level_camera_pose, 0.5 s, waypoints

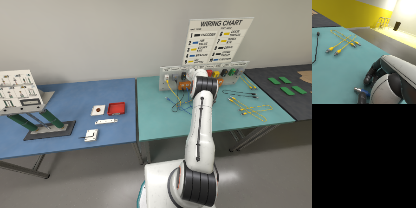R 451 740 693, 31 93 21, 56 0 -83, 13, tips 25 42 154, 25 91 156, 9 62 105, -14 57 94, -30 55 85. Base. Head -8 49. Camera 1594, 0 75 66, 100 0 0
R613685423531593521556500417013t500500500i500500500m500500500r500500500l500500500 B500500500 E500500

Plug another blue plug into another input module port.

R611685423533593518550499413012l500501499 E501500
